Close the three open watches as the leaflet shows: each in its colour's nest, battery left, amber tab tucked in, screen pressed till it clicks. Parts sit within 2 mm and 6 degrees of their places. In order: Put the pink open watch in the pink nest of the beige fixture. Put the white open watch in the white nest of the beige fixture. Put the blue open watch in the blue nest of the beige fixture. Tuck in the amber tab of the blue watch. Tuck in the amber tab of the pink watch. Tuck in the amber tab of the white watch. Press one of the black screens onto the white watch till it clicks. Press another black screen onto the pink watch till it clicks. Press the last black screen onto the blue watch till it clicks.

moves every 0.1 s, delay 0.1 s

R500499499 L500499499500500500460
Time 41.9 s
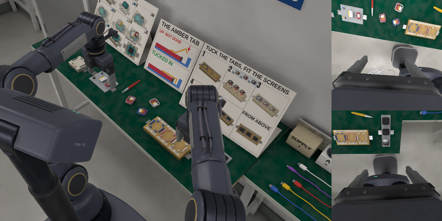C549 R524702385500600500575500434110e523637307 L443701461500600500575500434110e405639393

R501499496 L501502500500500500460
R503500492 L502506502500499500460
R510500481 L505517509500497500500
R519499467 L510530519500495500500
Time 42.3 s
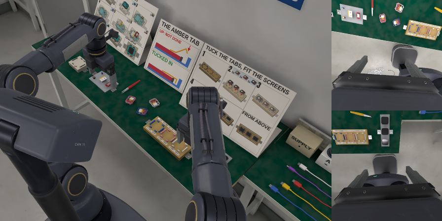C549 R524702384500600499575500434110e523637306 L443702462500600499576500434110e405639394

R525499456 L514542525500494500460
R527500450 L515548529501493500465
R528500447 L515550530501492500500
R528499447 L515550530501492500500
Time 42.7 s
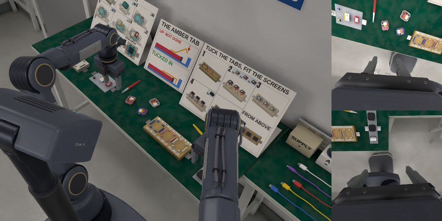C549 R536702364500600500575500434110e522638289 L450723474500600499582500443048e413643406

R527499451 L515550531501492500500
R525499454 L515551532501492499500
R519500464 L515550530501493499500
R511499479 L514548527501493500500
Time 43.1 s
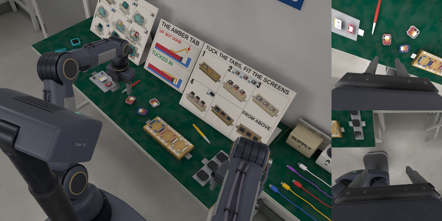C549 R546702345500600500575500434110e517641272 L456742486500600499588500452048e423653423

R505499491 L510540520501495500500
L505533512
L502520505501499499500
L501511501
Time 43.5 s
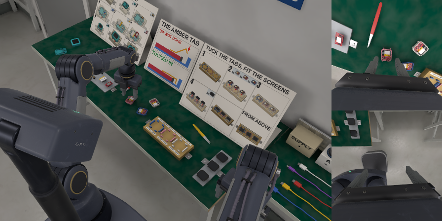C549 R549702339500600500575500434110e515642269 L460761496500600499591500458048e430664434

L500503500
hold
hold
L500499499
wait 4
R499500498
R499499498 L499498498
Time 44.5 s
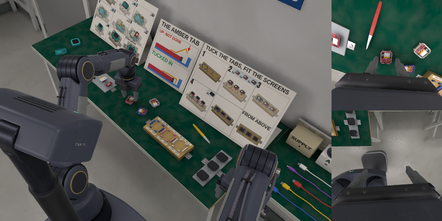C549 R549702339500600500575500434110e515642269 L461764496501600499591499459048e431666435

hold
L500499499
hold
hold
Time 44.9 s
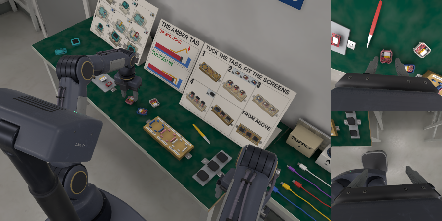C549 R549702339500600500575500434110e515642269 L461763496501600499591499459048e431666435

L500502500
L500506500
L499508501
L499509500
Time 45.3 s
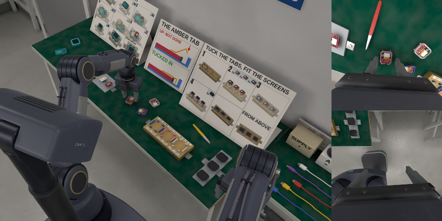C549 R549702339500600500575500434110e515642269 L461765496501600499591499459048e431666436

L500506500
hold
hold
L499499499500500500482
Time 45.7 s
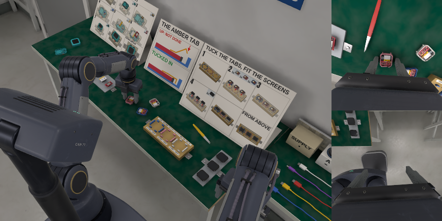C549 R549702339500600500575500434110e515642269 L461768496500600499591499459048e431668437

hold
hold
hold
hold
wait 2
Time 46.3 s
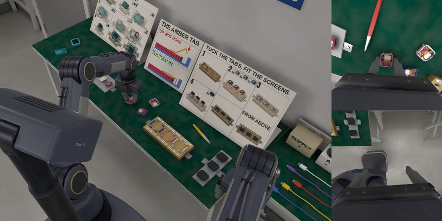C549 R549702339500600500575500434110e515642269 L461768496500600499591499459037e431668437

L500496499
L500492499501500500504
L502483497501499500500
L505473493500496500500
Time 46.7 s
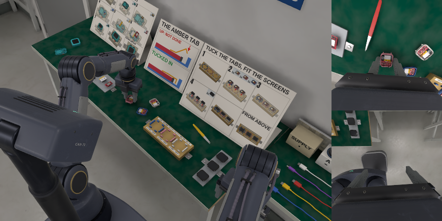C549 R549702339500600499575500434110e515642269 L461766496500600500591500459037e431667436

L513472483499489500500
L523481470500481500500
L532490460500475500500
L537496453500471500500
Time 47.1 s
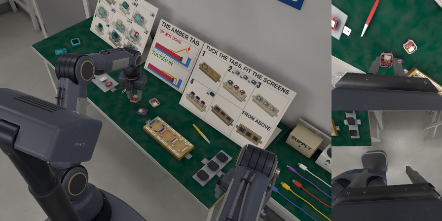C549 R549702339500600499575500434110e515642269 L469756487501600500598499479037e433660429

L538499452500469500500
L538499453499469500500
L539499452499468500500
L538499452500469500500
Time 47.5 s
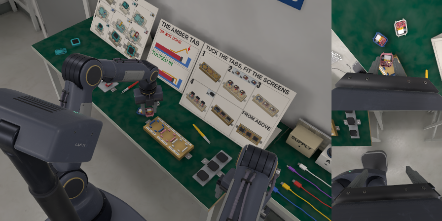C549 R549702339500600499575500434110e515642269 L486756466500600500597500526037e441652419

L537500453500470499500
L533501458500472499500
L525503468500479500500e517499487
L514506482500488500500
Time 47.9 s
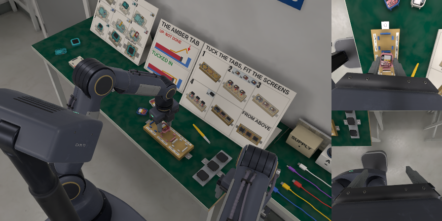C549 R549702339500600500575500434110e515642269 L501756447500600500577500564037e452649409

L506506491
L501504497
hold
L499500500500499500500
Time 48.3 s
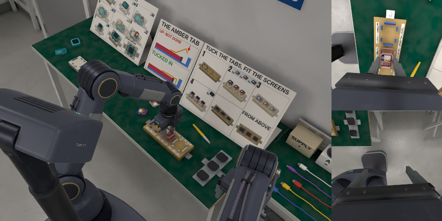C549 R549702339500600500575500434110e515642269 L504759443500600500572500569037e455650408

hold
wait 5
L498500500
hold
L499499500
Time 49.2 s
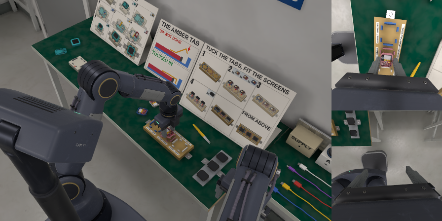C549 R549702339500600500575500434110e515642269 L504759443500600500571500570037e455650408

hold
hold
L499500500
L499502501
L499506501
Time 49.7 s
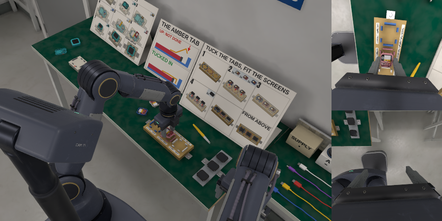C549 R549702339500600500575500434110e515642269 L504759444500600500571500570037e455650408

L499509500
L499509499
L499506499
L500503500
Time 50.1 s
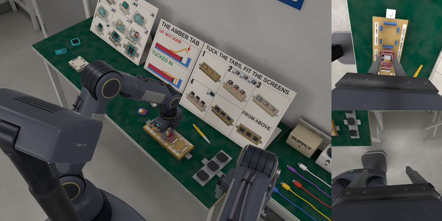C549 R549702339500600500575500434110e515642269 L503762444500600500571500570037e457651409

hold
hold
hold
L498501499499500500515
L498501499499500500511
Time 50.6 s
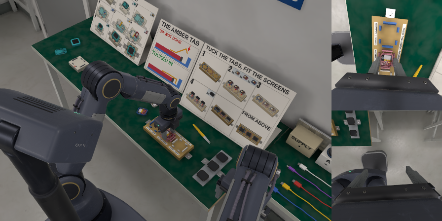C549 R549702339500600500575500434110e515642269 L504763444500600500571500570037e457651409

hold
L498501499500500500500
L498501499
hold
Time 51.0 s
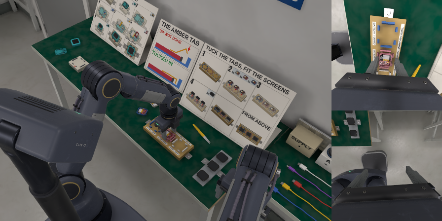C549 R549702339500600499575500434110e515642269 L505763445501600501572498570047e457651409

hold
L497499498
L496496498
L495490502499501501500
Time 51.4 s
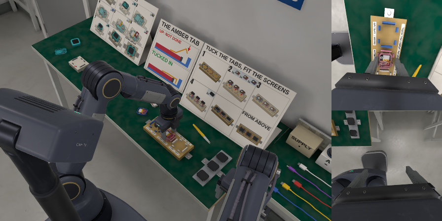C549 R549702339500600500575500434110e515642268 L504763444501600501572499570047e457651409

L493485510499502501500
L490488526499503500500
L486495540500505500500
L483498549500506500500
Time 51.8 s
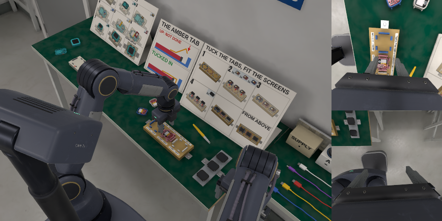C549 R549702339500600500575500434110e515642268 L501758452501600500574500567048e454651411

L482499552500507500500
L482500553500507500500
L482500553500507500500
L483502548500506500500
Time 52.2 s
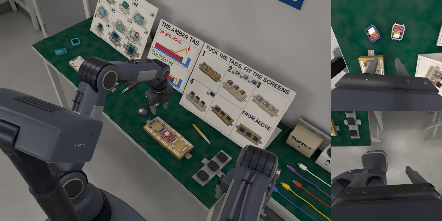C549 R549702339500600500575500434110e515642269 L494758476501600499581500559048e451658422

L484505543501505500500
L490510527501504500500
L495512513
L498510505
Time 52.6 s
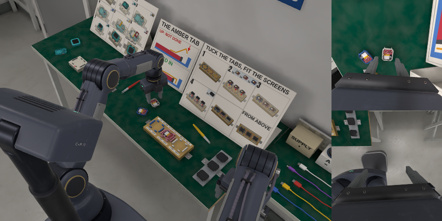C549 R549702339500600500575500434110e515642269 L488762491500600499585500553048e451668431

L500505501
L500502499
hold
hold
